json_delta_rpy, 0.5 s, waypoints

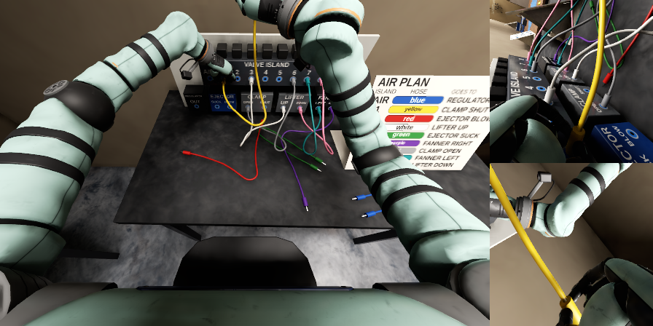R 588 -20 422, 99 7 9, -8 99 11, 3, tips 14 27 90, 15 48 91, 5 38 52. L 682 76 172, 46 7 -88, -1 100 8, 3, tips 19 -28 89, 15 -49 91, 5 -38 53. Base. Head 0 52. Camera 119 1 520, 53 0 -85, 0 -100 0

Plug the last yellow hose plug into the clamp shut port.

{"right": {"position": {"x": 3.2, "y": -0.4, "z": -1.5}, "rotation": {"roll": 0.0, "pitch": 0.1, "yaw": 0.0}, "grip": 0.00, "thumb": {"thumb_x": 1.4, "thumb_y": 7.0, "thumb_z": -3.0}, "index": {"index_x": 1.2, "index_y": -6.3, "index_z": -3.2}, "middle": {"middle_x": 0.0, "middle_y": 0.0, "middle_z": -0.1}}, "left": {"position": {"x": 10.4, "y": 0.9, "z": -1.8}, "rotation": {"roll": 0.4, "pitch": -1.3, "yaw": 0.2}, "grip": 0.00, "thumb": {"thumb_x": -2.4, "thumb_y": -15.5, "thumb_z": -8.1}, "index": {"index_x": 3.1, "index_y": 13.5, "index_z": -8.7}, "middle": {"middle_x": 0.0, "middle_y": 0.7, "middle_z": 0.8}}, "base": {"forward": 0.2, "left": 0.0, "turn_left": 0.0}}
